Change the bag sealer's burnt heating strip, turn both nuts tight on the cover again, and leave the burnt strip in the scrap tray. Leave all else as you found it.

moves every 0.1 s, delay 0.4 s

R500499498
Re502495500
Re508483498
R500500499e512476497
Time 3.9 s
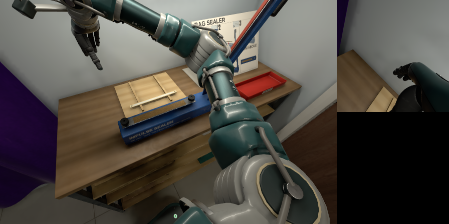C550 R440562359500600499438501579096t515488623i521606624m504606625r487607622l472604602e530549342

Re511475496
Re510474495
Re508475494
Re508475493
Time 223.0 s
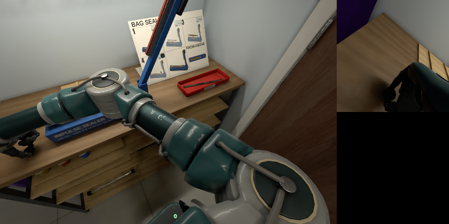C550 R383614301500600500458500591011t515528624i516564625m506544572r490540564l479539558e470559312

Rt501515496i502486496m500500497r500500497l500501498
Rt501513496i502487496m500500497l500501498
Rt501512497i502488496m500500497r500501498l500501498
R501495499t501511498i502489497m500500497l500501498
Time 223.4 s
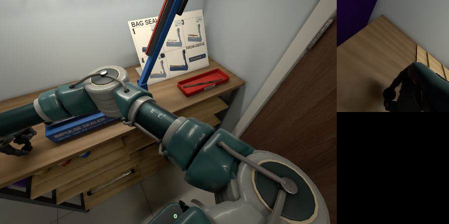C550 R383611301500600500458500591010t515529624i515564625m507544568r490540560l479539555e470558312

R501487500500499500500t501511497m500501498r499501498
R506478501500498500500t501513497i502488497m500501498r499501499l500501499
R514472503500496500500t501512497
R524469506500494500500t501511497i502489497r500502499
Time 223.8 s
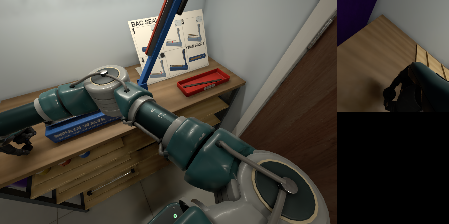C550 R383611301500600500458500591010t515528624i515564625m507544565r491541558l479541552e470558312

R532470510500493500500t500510498i501490497
R539474514500491499500t501508498i501491497e537490530
R545477519500489499500i501492498
R549481523500487500500i501492498
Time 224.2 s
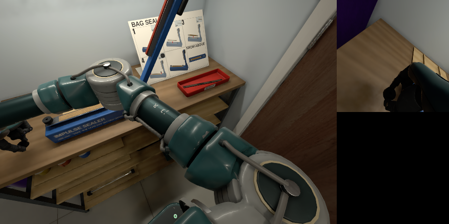C550 R387602302500600500454500589011t515529624i516564626m507545563r490542557l478542551e476552318

R551485528499486500500t500512497i501489497
R550491531499485499500i502488497
R548495534500484499500t501512497
R547498536500483499500i502488497
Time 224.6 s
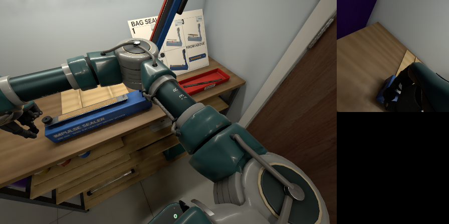C550 R403590309500600501442499581011t515528624i515565625m507545562r490543556l478542551e495547331

R546499538500484500500
R545498539500485500500t501510498i501490497
R544498539500485500500t501509498i501491498
R542498537500486500500t501508498i501492498
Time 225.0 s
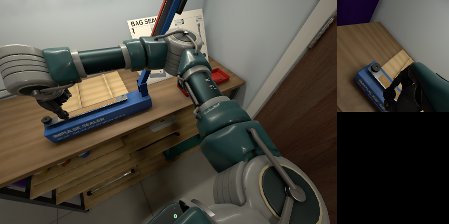C550 R424587323500600500425500566011t515528624i516564626m507545562r490543556l478542551e523548341

R538499534500489500500t501507498i501493498m500500501
R533500529500492500500t500506498i500494498r500500501
R527501524500494500500t500506499m500500502r500499502l501499501
R519504517500496499500t500509498i501491498
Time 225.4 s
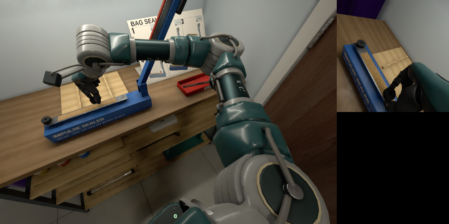C550 R443586340500600500412500548011t515528624i515565626m507545562r490543556l478542551e548552341

R510506509t501514496i502486496
R503505502t502517495i503484495r500501499l500501500
R501502499501500500500t501515496m500500499l500501499
Ri502485495
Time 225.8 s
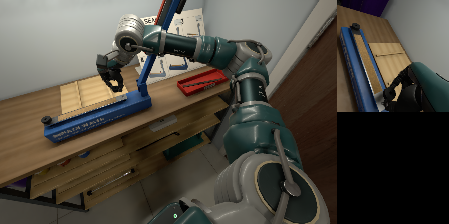C550 R456587352500600500407500537012t515528624i515565625m507545564r490542557l479541552e560555338

Rr500500499
Rt501514496i502486496
hold
hold
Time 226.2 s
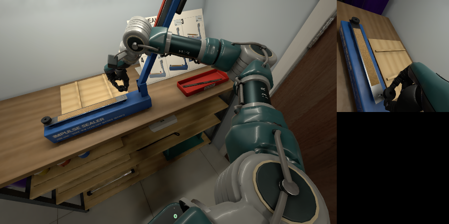C550 R458589354500600500407500537011t515529624i516564625m507545564r490543557l478542552e561555338

R499499499t501513497i502487496
Rt501512497
hold
Ri502488497
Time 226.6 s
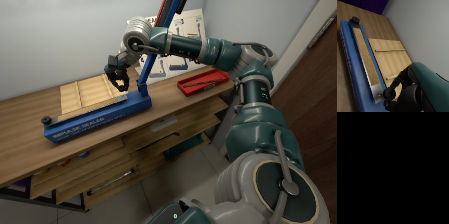C550 R458589354500600500407500537011t515529624i515564625m507545563r490543556l478542551e561555338

hold
R499500498
R499502497t501511497
R499503496t501510498i501490497
R499504495t501509498i501491497
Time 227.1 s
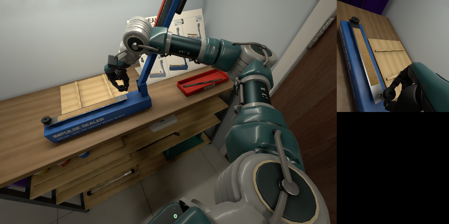C550 R458589354500600500407500537011t515528624i516564626m507545563r490543556l478542551e561555338

R499505496t501508498
R499505497
R499505497t500512497i501488497
R499505497t501516496i502485496
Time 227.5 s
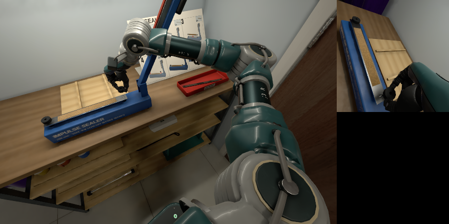C550 R457590353500600500407500537011t515528624i515564625m507545563r490543556l478542551e561556338

R499504498t501517495i502484495
R500503499t501515496i502486496
R500504499t501512497i502488497
R500504498t501510497i502489497
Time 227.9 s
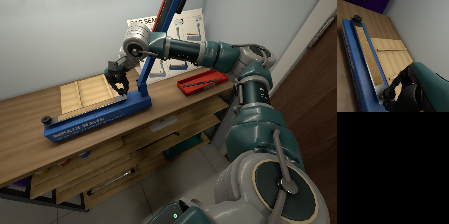C550 R457592352500600500407500537011t515528624i515564625m507545563r490543556l478542551e561556338

R500504498t500509498i501490497
R500504499t500508498i501491497
Ri501492498
Rt501509498i501491498
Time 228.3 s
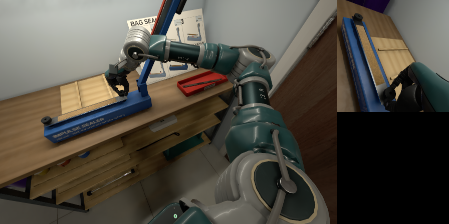C550 R457594352500600500407500537011t515528624i515564626m507545563r490543556l478542551e561557338

Rt501512497i502489497
hold
R500500498500505500500t501511497
R500500497500523500500i501490497
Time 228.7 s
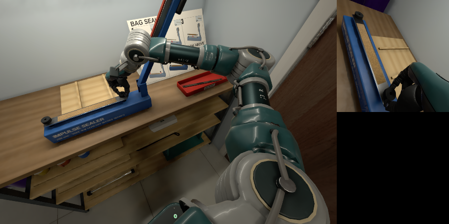C550 R457595353500600500407500537011t515528624i515564625m507545563r490543556l478542551e561558338

R501501497500539500500
R501501497500546500500t503511497i502488496
R500500497500548500500t503512497i502486496
R500500498500548499500t503513496i503484495
R500501498500548499500t503514496i503483495
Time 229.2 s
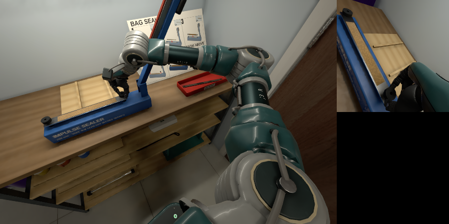C550 R457595352500600500427500569011t514529624i515565625m507545563r490543556l478542551e559557338

R499501498500548499500
R499500498500549499500t502515496i502483495
R499501497500545499500
R499501498500529499500
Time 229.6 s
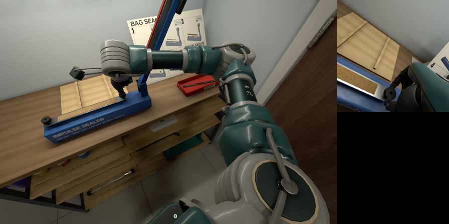C550 R458595352500600500479500598010t515529624i516565625m507545563r490543556l478542551e545556341

R500500498
Rt504514496i502484495
hold
Rt502510498i502489497e502492500
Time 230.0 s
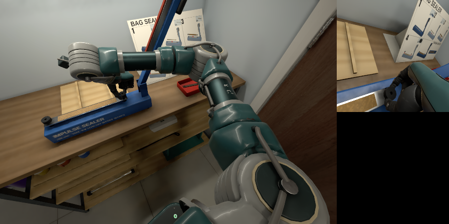C550 R458595352500600500537500593010t514529624i515565625m507545563r490543556l478542551e529555342

R499501498500498500500t500503499i501496499
R499500498500492500500t499500500i500501500e509488500
R500500499500475500500t499499500i500501500e523476498
R501499499500458500500t499498500i500501500
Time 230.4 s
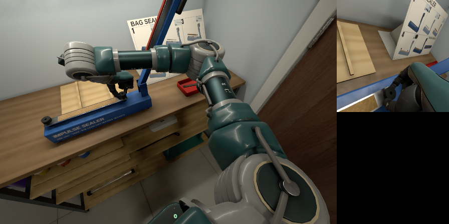C550 R458596352500600500539500592011t515529624i515565625m507545563r490543556l478542551e529553342

R502498499500449500500t500497500i501501500
R501498499500446500500
R500498499500446501500t500498500i500501500
R499499500500447501500t500503500i499499499m499499511r500497510l500497508
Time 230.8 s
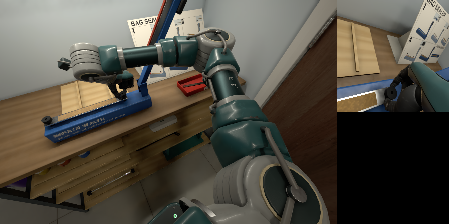C550 R458595352501600500506500600014t515527624i515568626m507545563r490543556l478542551e538546341

R499499500500449501500i500496499
R499499500500452501500t501508498i501491498m500500506r500499506l500499505
R500498500500468502500t501512497i502486497m500501498r500501498l501501498
Rt501513496i502485496m500500497r500500497
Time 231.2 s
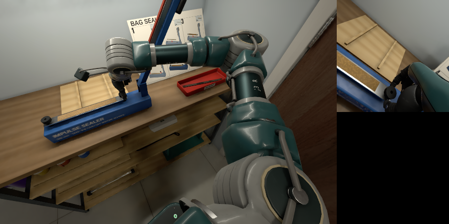C550 R458595352501600500434501575016t515526624i515569625m507544566r490541559l478540553e556549339

R500498499500511501500t500513496m500500497r500500497
R500499498500531500500i502486496m500500497r500500497l500500498
R500499498500544500500m500500497l500500498
R500499498500551499500m500500497r500500497l500501498
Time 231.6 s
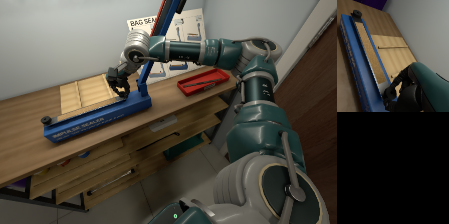C550 R457595352500600500408500539010t516530624i515566625m506544570r490540562l479540556e562552337

R500499498500554499500
R500499498500555499500m500500497r499501497l500501498
R500499498500555499500
R500499498500555499500e447485501
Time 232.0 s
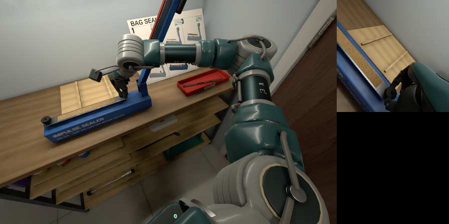C550 R457595352500600499442501582010t515530623i515566625m506544567r491540560l479540554e555550339

R500499498501544499500t501507498i501492498e458475497
R501498498t500501500i500499500m500500501r500500501l500500501
R501498499500494499500t500499500i500501500e505486498
R502499499499469500500t500499500i500501500
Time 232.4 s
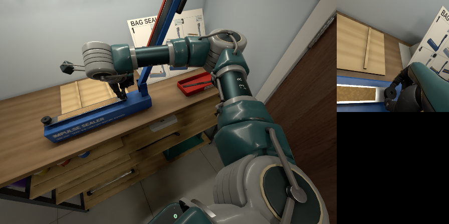C550 R458595352499600499518501598010t515530623i515566625m506544564r490541557l478541552e535546341

R501499499500453500500t500498500i500502500
R500500499500446500500t500498500i500503500
R499500499500445500500i500502500
R499499499500446501500t500498500m500500502r500499502l500499501
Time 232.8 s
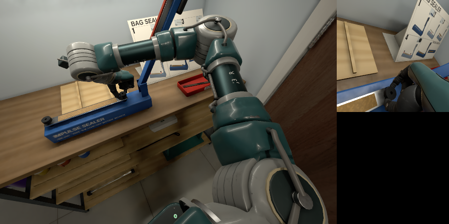C550 R458595352500600500517500599013t515528624i515568625m506544565r490541558l478541553e536540340

R499499499501448501500t500499500i500499500m500500504r500499503l500500502
R499499500501451501500t500499500m500500506r500498503l500500503
R499499500500456502500t500501501i500498500m500500508r500500506l501498506
R499498500500473502500t500503501i500496500l501498505
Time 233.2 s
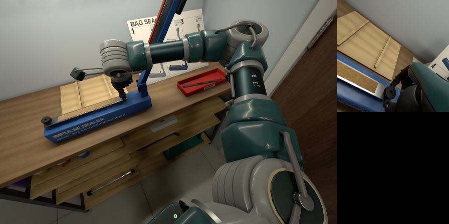C550 R458596352501600499444501583016t515526624i515570625m506544565r490541558l478541553e554544339

Rt500504500i500496500m500500503
R500499499i500496500
Rt500505499i500496499m500500499
Rt501510497i501490497m500500497r500501498l500500498
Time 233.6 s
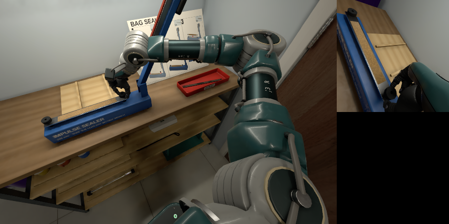C550 R457596352500600500407500537013t515527625i515568625m506543574r490540565l479539559e562548337

Rt501516495i502485495r500500497l501500497
R500499499500503500500t501515496m500500497r500500497
R500500498500518500500m500500497r500500497l501501497
R500500497500534499500i502486496m500500497r500500497e488501504
R500500497500545499500m500500497r500500497l500500498
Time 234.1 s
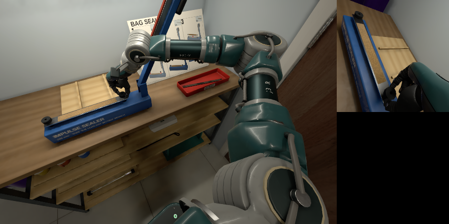C550 R457596352500600500407500537010t515529624i515566625m507543572r490541564l478539559e562548337

R500500498500551500500i502485496m500500497r500501497l500500498
R500500498500554500500
R499500498500555499500m500500497r500501497l500501498e450484506
R499500498500556499500
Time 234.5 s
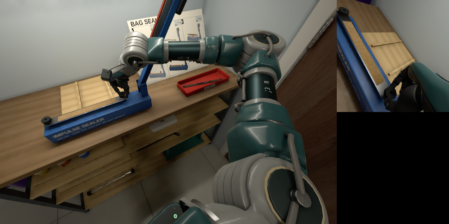C550 R457596352501600500424501565010t515530624i515566625m507544569r490540561l479540555e558548338

R500500498500555498500t502513496i502486496m500500498e447481499
R500500498500540498500t501507498i501493498m500501500e461479496
R500499498501516499500t500501500i500501500m500500501r500500501l500500501
R501499499500488500500t500499500i500501500
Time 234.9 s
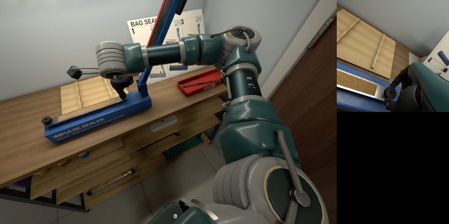C550 R457595352499600500502501600010t515530624i515566625m507544565r490541557l478540552e539543341

R502499499500464499500t500498500i500501500
R501499499500451499500t500498500i500502500m500500501
R500500499500446500500t500501500i500501500
R500500499500446501500t500499500i500501500
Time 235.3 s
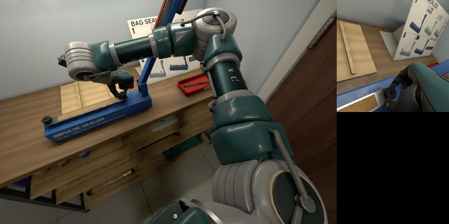C550 R458595352500600500534500594012t514529624i515568625m507544565r490541557l478541553e533537340

R500500499500446501500t501500500m500500503r500499502l501499502
R499499499500449501500t501502500i500496500m499500508r500499508l501498507e537509492
R498498500501453501500t500503500
R498498500501460501500t499500500i500499500m500500505l500500504
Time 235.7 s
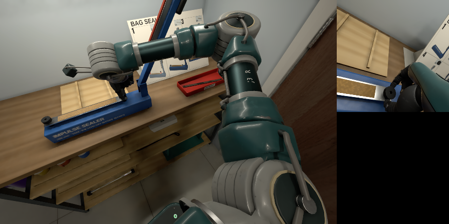C550 R458596352501600500466501594014t515527624i515569625m507544566r490541558l478541553e551541339

R499499500500476501500t500506499i501495499m500500501r500500501l500501500
R500499499500496501500t501512497i502489497m500500497r500500497l500500497
R500499498500519501500t502516496i502486496l501500497
R500499497500536500500m500500497r500500497e489503504
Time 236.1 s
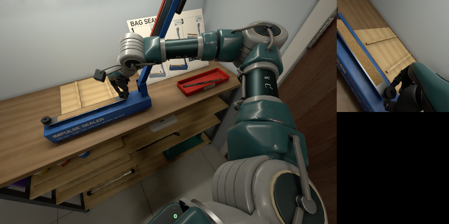C550 R457596352501600500413501549013t515528624i515568626m506543573r490540565l479539559e561544337

R500499497500546500500t502515496i501485496m500500497r500500497l501501497
R500499497500552500500t503515496m500500497
R499499498500555500500t504514496m500500497r500500497l500500498
R499499498500556500500m500500497r500500497l500500498e450483505
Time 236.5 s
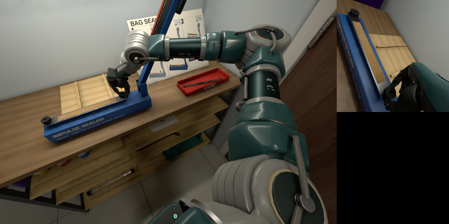C550 R458596353500600500416500553010t514530624i516567625m506543571r490540563l479539557e560545337

R499499498501556499500
R499499498501555499500t503513496i502487496m500500498l500500498e447483499
R499499498501538499500t501506499i501494499m500500499l501500500e463485497
R500498499501514499500t499500500i500501500m500500501r500500501l500500501
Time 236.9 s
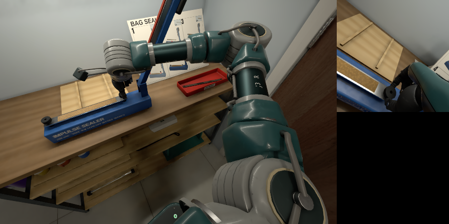C550 R458596352500600499474501597009t514530624i515566625m506543567r490540560l479540554e544541340

R501499499500486499500t500499500i500501500
R501499500500463500500t501499500i500501500
R501499500500450500500t500498500i500502500
R500499499500447500500t500496500i500503500
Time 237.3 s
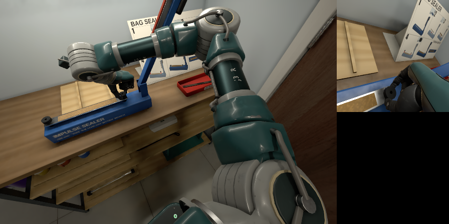C550 R458596352500600500535500594011t513529624i515567625m506543565r491540558l479540553e530536339

R499499499500446501500t500496500i500502500e548510494
R499500499500447501500t500498500i500498500m500500502r500500502l500500502
R500499500501450501500t501499500i500499500m500500505r500500503l501499502
R499499500501454501500m500500503r500500504l501498503
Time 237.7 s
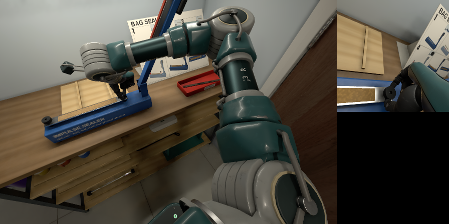C550 R458596352501600499473501596015t514526625i515570625m506543566r491540559l479540553e547538339

R499499500500462502500t501505500i500496500m500500506r499500505l500500505
R499499500500479502500i500495500
Ri500495500
Rt501505499i501495499m500501500
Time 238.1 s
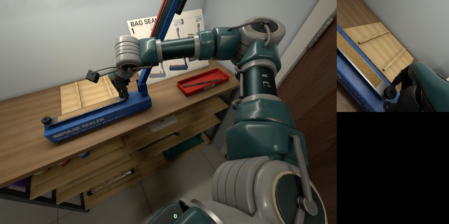C550 R458596352501600501420501560017t514524624i515570625m506543570r491540561l479539555e561543337

Rt501510497i502490497m500500497r500501498l500500497
Rt501514496i502486496r500500497l501500497
Rm500500497
R500499498500505500500t501515496i502486496m500500497r500500497l501501498
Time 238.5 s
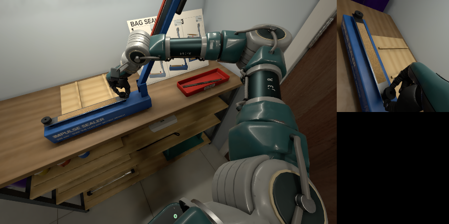C550 R457596353500600501407500537012t515528625i515567626m506543574r490540566l479539560e562544336

R500500498499520499500m500500497l501500498
R500500498499535499500t502514496m500500497r500500497l500500498e488500504
R500500497500545499500t503515496i502485496m500500497r500500497l500500498
R500501497500551500500m500500497l500500498
R500500497501554499500i502484495m500500497r500501497l500501498
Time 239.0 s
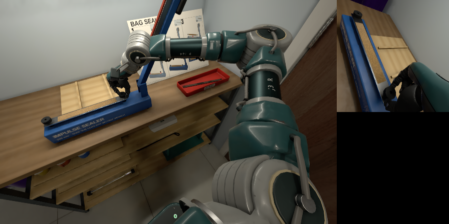C550 R458596353500600500410500543010t514529624i515566625m507543569r490540562l479540556e562544336

R500500498500555499500l500501498e450484505
R499500498500555499500m500501498
R499500498500555499500t503514496i501486496r500501499e446487499
R499500498500538499500t502506499i501494499
